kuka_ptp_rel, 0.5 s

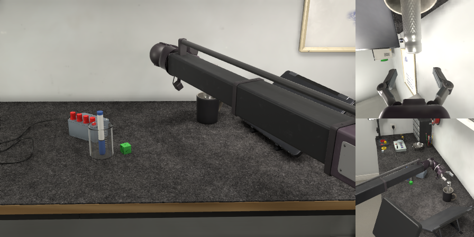R joints -27 276 309 -74 -87 -91, 1094 322 208, 48 -83 -28, 86 50 1, 70. Torso joints 513. Camera -378 490 616, 92 -4 -38, -4 -100 1

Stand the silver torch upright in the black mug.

PTP_REL {A1 0.00, A2 0.1, A3 0.1, A4 0.15, A5 0.00, A6 -0.01}
SET_torso({t1 24.4})
